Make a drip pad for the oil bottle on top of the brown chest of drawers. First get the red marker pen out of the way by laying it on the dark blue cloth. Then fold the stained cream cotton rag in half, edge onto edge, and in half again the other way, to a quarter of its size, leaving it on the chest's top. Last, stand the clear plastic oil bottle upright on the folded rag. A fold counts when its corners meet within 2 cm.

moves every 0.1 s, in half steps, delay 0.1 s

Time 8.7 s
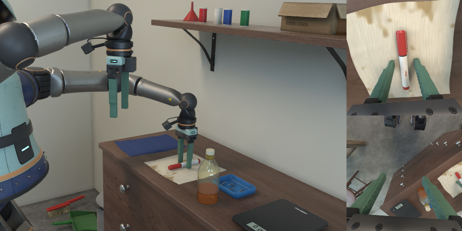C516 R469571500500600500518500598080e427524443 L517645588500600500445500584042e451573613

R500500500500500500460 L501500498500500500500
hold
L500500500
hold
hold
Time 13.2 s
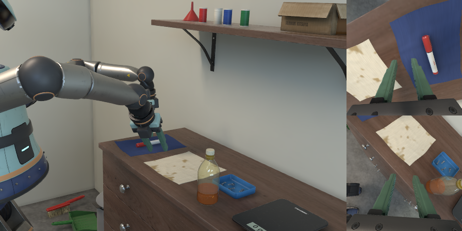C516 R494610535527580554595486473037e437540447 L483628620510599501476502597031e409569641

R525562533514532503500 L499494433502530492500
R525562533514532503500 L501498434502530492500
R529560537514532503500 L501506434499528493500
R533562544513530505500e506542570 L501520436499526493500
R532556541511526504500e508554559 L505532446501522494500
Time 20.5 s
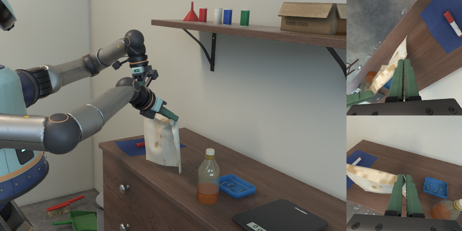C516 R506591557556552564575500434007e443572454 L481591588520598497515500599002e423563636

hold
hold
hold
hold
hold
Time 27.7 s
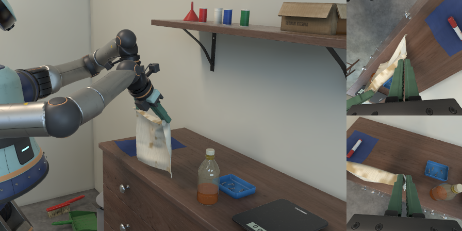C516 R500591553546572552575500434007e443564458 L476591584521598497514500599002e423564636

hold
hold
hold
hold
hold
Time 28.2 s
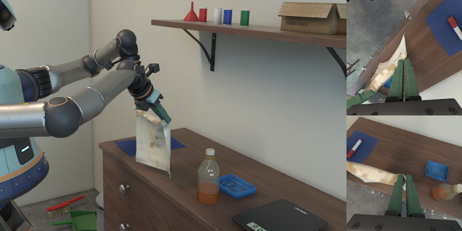C516 R500591553546572552575500434007e443564458 L476591584521598497514500599002e423564636

hold
hold
hold
hold
hold
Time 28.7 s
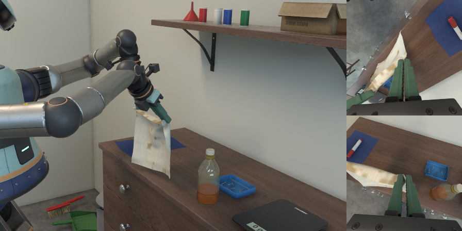C516 R500591553546572552575500434007e443564458 L476591584521598497514500599002e423564636

hold
hold
hold
hold
hold
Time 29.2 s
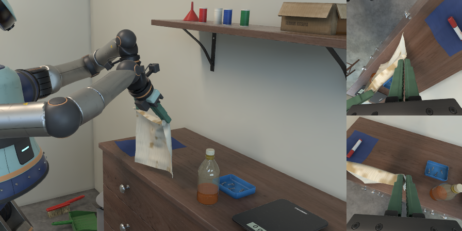C516 R500591553546572552575500434007e443564458 L476591584521598497514500599002e423564636

hold
hold
hold
hold
hold
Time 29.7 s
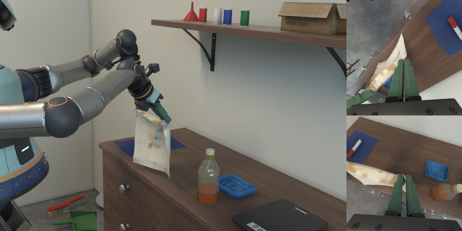C516 R500591553546572552575500434007e443564458 L476591584521598497514500599002e423564636

hold
hold
hold
hold
hold
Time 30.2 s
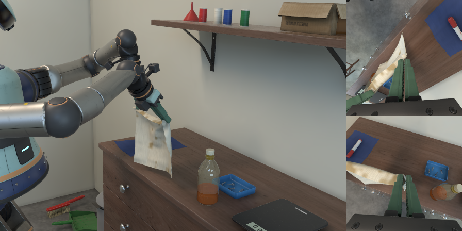C516 R500591553546572552575500434007e443564458 L476591584521598497514500599002e423564636

hold
hold
hold
hold
hold
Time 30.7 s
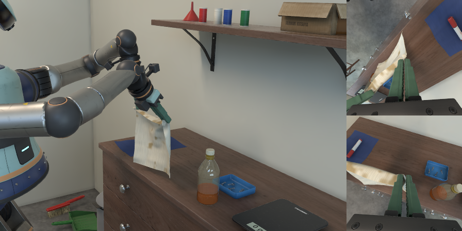C516 R500591553546572552575500434007e443564458 L476591584521598497514500599002e423564636

hold
hold
hold
hold
hold
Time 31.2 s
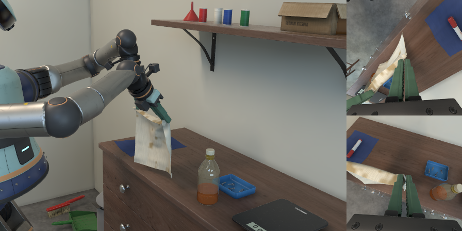C516 R500591553546572552575500434007e443564458 L476591584521598497514500599002e423564636

hold
hold
hold
hold
hold
hold
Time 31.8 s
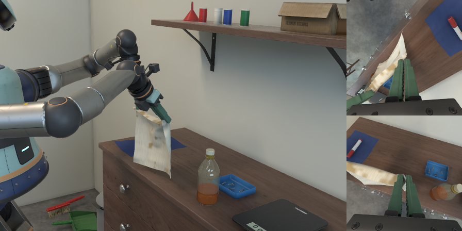C516 R500591553546572552575500434007e443564458 L476591584521598497514500599002e423564636

hold
R508518507502500497500 L509512508
R521534516503498495500 L522526517499500502500
R545546534508498493500 L547538535
R568548550513500489500 L567546552
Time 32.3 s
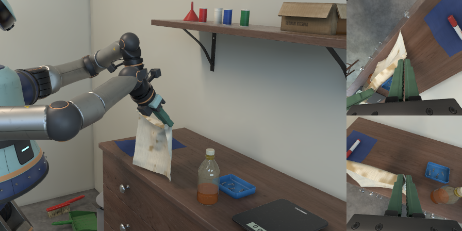C516 R503596555547570554576500434007e443566459 L479595586520598497514500599002e422565636

R575552554515500486500 L574554556e501506498
R568554550516500484500 L567560552e504502498
R548558534517500482500 L547564535
R526560519516500484500 L526568519
R512552507 L509562508
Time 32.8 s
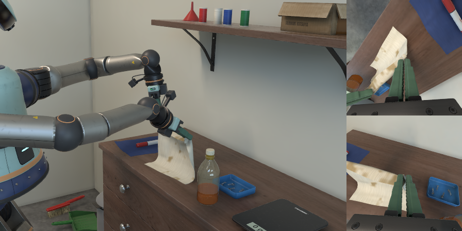C516 R519611567555555563576499435007e440578475 L495611599519598496514501599003e423566636

R503538502504502498500 L502548504501500498500
R500520500 L499528502
R501508498
hold
hold
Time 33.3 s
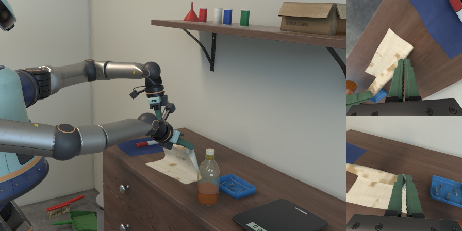C516 R520619568557552564575500434007e439584476 L496620599520598497515500599003e422568637

hold
R499502497 L499502497
R497516489497498501500 L492516486501496498500
R492532482495498504500 L484532475501494498500
R491542479494498506500 L480542470500494500500
R493544480494498506500 L481546473500492500500
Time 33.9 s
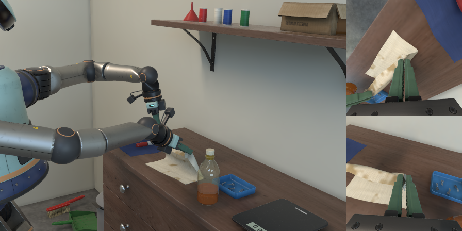C516 R519623565555554564576500435007e439586474 L494624595521598498512500599003e421569637

R492548482494498506500 L484548475500492500500
R494548483495498504500 L486548476502494501500
R497544485495498504500 L488544480502496501500
R498538487495500504500 L492538486500496500500
R498522495 L495524493
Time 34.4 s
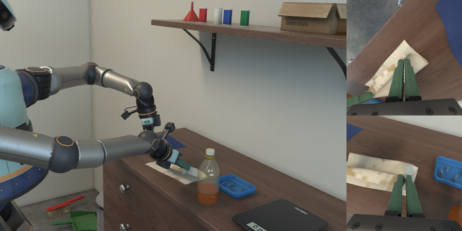C516 R517637560551560562577500436007e438591472 L490638589521598499505500600003e423572636

hold
R500502500
hold
R500502500 L499500502
R499510497 L497510498
R498520496 L495520497
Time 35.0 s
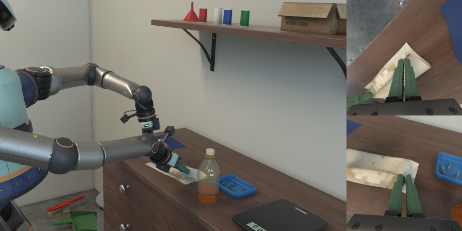C516 R517638560551560561577500436007e437592472 L489639589521598499505500600003e423572636

R498524496498500499500 L497524498
R499520497 L497520501500498500500
R498516499 L497516501
R500514500 L498514499
hold
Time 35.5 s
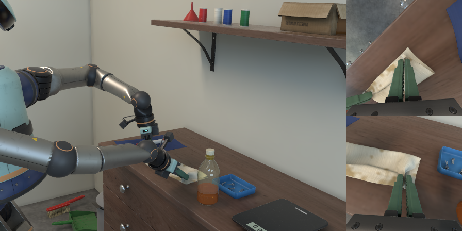C516 R516643559551560561577500436007e436594473 L489644588521598499504500600003e423573636

hold
hold
R502502497500500500532 L499502502500500500531
R506502494 L498502503
R507500492 L497500505
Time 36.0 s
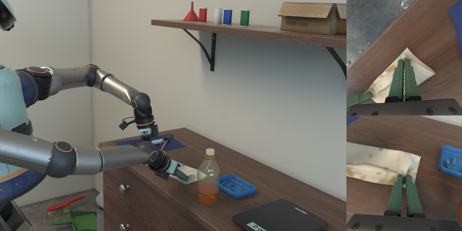C516 R517644559551560561577500436012e436595473 L489645588521598499504500600005e423573636

R506502494
R506502494 L498500503
R505502496
L499500502
hold
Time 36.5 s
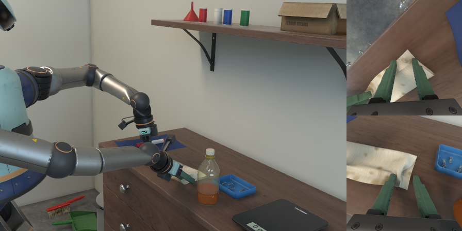C516 R518644557551560561577500436039e436595473 L488645589521598499504500600033e422573636

hold
hold
R495492493 L500498500
R488482484
R484474479 L501496498
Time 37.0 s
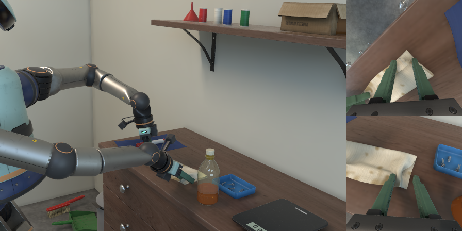C516 R518643556551560561577500436039e437595471 L488645589521598499504500600033e422573637

R480474479 L501496498
R485484487 L500498500
hold
hold
hold
hold
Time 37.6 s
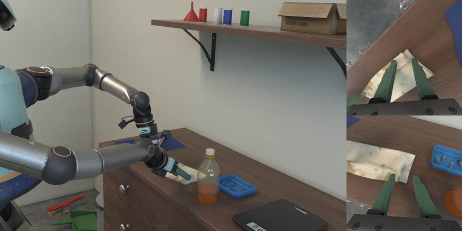C516 R515639553551560561577499436039e439593461 L488644589521598499504500600033e422573637

R485484478 L500500500500500500467
R468468452 L499500502
R459458431 L497498501
R453454428
R450452426 L498500503
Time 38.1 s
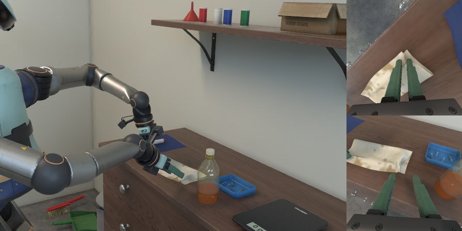C516 R506630540552560561577499436039e438591442 L487644589521598499504500600001e422573637

R448452425501500503500 L498500503
R449450423e473474409 L495500504
R451450424e470466414 L495500504
R451450424 L494502506
R449450423 L494502506
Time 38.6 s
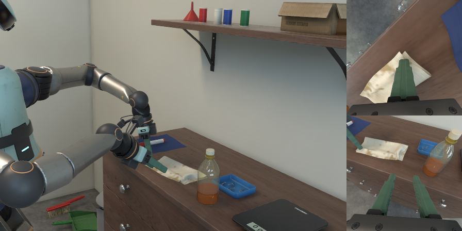C516 R493616519552560561576500436039e430585418 L486644590521598499504500600000e420572637

R450452421 L495504504
R453454421
R452456418
R452456418
R454458419e422468435
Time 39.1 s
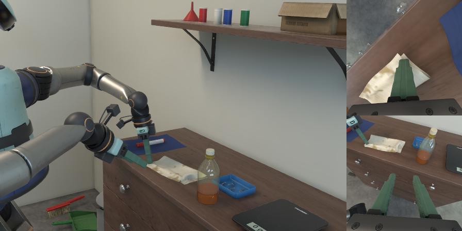C516 R481605499552560561577500436039e418579402 L486645591521598499504500600000e419572638

R456460423e421468444
R465466436
R474474453
R487486474
hold
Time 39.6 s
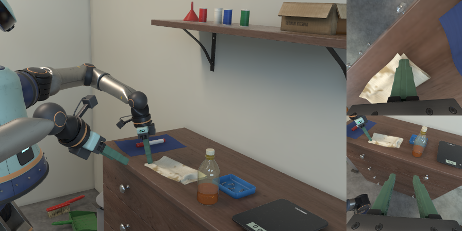C516 R471596482552560561577499436039e400573389 L486645591521598499504500600000e419573638

hold
hold
L496472500
L495446497
L506448494500488500500
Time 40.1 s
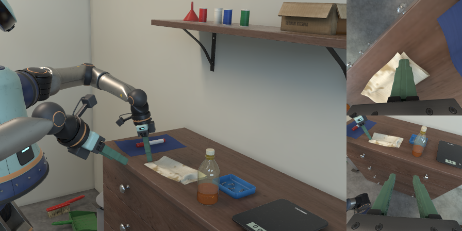C516 R471596482551560561577500436039e399573388 L485639591521598499504500600000e418572638

L517464491499476502500
L525478489499470502500e533494486
L528486486502470501500
L531490485502468501500
L531492485500468500500
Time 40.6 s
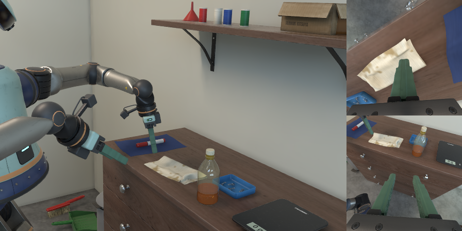C516 R471596482551560561577500436039e399572388 L492633588520598505478500597000e427571634

L533492482500468500500
L534492480500468500500
L533496478500468500500
L532498479500468500500
L531500478503468499500
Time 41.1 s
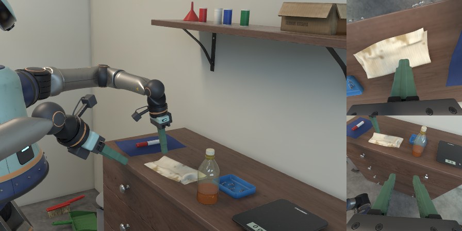C516 R471596482551560561577500436039e399572388 L501631582517598510449500586000e438572626

L529500477501470498500
L524502482500476500500
L518502485500484500500
L509500492500492500500
hold
